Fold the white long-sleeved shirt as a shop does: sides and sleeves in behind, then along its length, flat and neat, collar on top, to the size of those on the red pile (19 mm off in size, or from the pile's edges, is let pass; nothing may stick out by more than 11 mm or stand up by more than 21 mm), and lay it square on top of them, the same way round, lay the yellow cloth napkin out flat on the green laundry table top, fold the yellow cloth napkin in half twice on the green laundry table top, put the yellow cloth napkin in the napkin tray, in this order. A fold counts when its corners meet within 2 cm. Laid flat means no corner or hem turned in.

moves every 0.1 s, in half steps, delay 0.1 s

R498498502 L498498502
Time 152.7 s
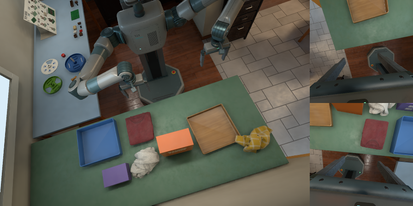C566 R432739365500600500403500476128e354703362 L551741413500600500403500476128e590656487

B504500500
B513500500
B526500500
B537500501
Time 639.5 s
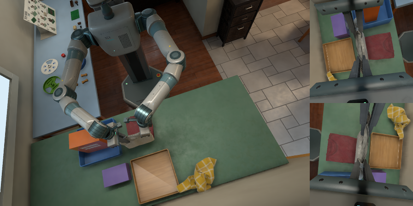C566 R414759294527596496522490403012e332704354 L438752301477596484476511597009e494693387

R500536494496500500500 L502538494496500498500e494522496
R500526500492500498500 L502528500492500498500
R498514510486500497500 L500514510486500497500
R495510522482500495500 L497506522482500495500
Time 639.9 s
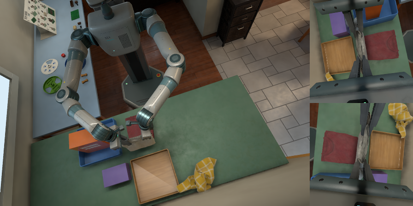C566 R415766292528596494522488403012e332708354 L439759299478596482476513596009e494697387

R495506530480500495500 L493500534480500495500
R493504536478500495500e440506508 L490498542478500495500e549488526
R492500542478500495500 L488500550478500495500
R492498546478500493500 L490502556478502495500
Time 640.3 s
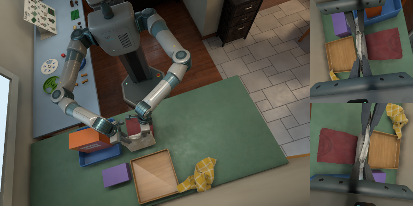C566 R414768296530594483522476405012e322709355 L438760303481594470477525594009e503696391

R490498544478498493500 L490502556480502495500
R490502540478498493500 L490504552480502495500
R491504538478500495500 L490506546480500495500
R493508534478500495500 L492510540478500495500
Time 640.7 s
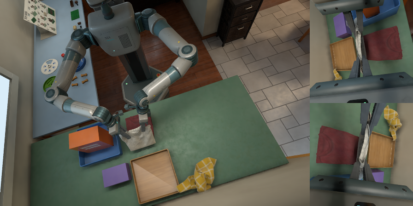C566 R412768303533589470521462410012e311710357 L436761312484589458478538590009e511694396

R493508534478500495500 L493512538478500495500
R493512532478500495500 L492516540478500495500
R491514532478500495500 L490520540478500495500
R491518532478498495500 L490522540478500495500
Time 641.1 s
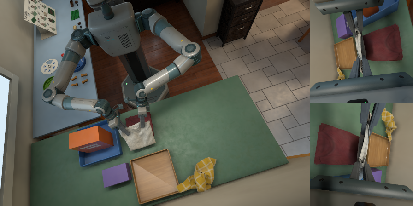C566 R411770309536584458520450416012e304713359 L435763319486584447479550584009e516695399

R493518530478498493500 L493522538478500495500
R495520530478500493500 L493520538478500495500e510528504
R495516528478500495500e482532511 L493520536478500493500
R493516528478500495500 L491520532476500493500
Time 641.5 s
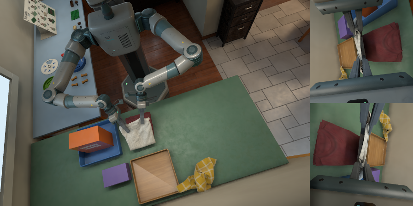C566 R410774314539576448518439423012e299719361 L433768325489576436481561577009e518700400

R493514528478500495500 L493520530478500493500
R493520530478500495500 L493524530478500495500
R493518528478500495500 L495522530478500495500
R493520526478500495500 L495526530478500495500
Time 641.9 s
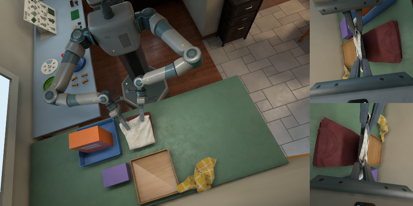C566 R408777318541568439516429431012e296725363 L432771330491568427483571568009e518706400

R495520526478500495500 L495526530478500495500
R497524524478500495500 L495526528478500495500
R497522524478500495500 L495528526478500495500
R497524524478500495500 L493530524478500495500
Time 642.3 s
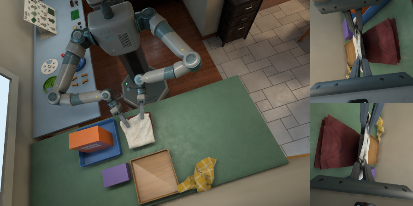C566 R407781322543559431514421441012e294734366 L431776335493558419485580559009e517715400

R495524522478500495500 L493530524478500495500
R493526520480500495500 L493528526480500495500
R493526522480500495500e493546520 L493530526480500495500
R495526522480500495500 L495530526480500495500e484552501
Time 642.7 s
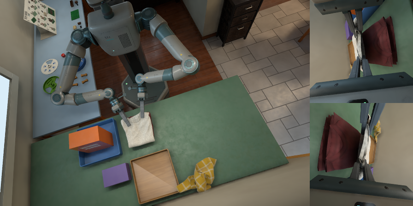C566 R407786326544549425512414451012e293743370 L430782339494548412488587548009e515726400

R495526522482500495500 L497534524480500495500
R497524518482500495500 L497530520482500495500
R497520514486500495500 L497526516486500497500
R498514508490500498500 L498516512490500498500
